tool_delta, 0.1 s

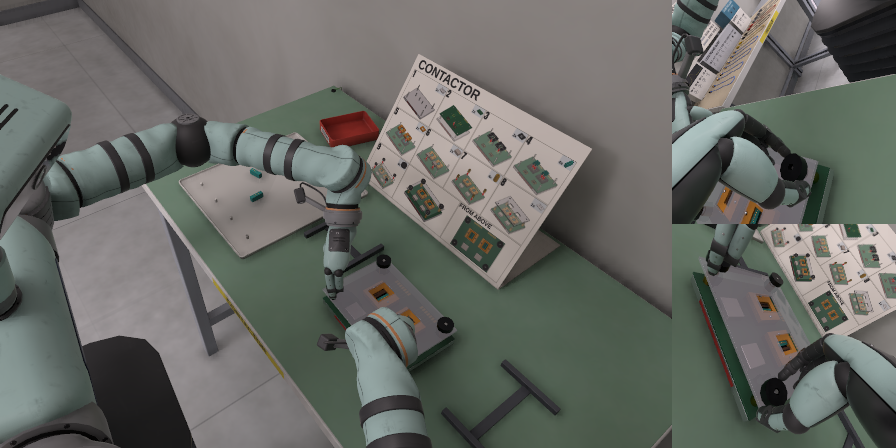R 89 729 440, 0 100 0, 48 0 88, 21, tips 13 16 104, 13 63 105, 5 36 62. L -5 726 581, -1 100 -1, 3 1 100, 19, tips 13 -18 104, 13 -61 105, 6 -36 62. Base. Camera 1647, 0 70 71, 100 0 0

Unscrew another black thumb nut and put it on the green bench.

R500500500500500500501t500500500i500500500m500500500 L499500500499499524499t500500500i500500500m500500500 B500500500
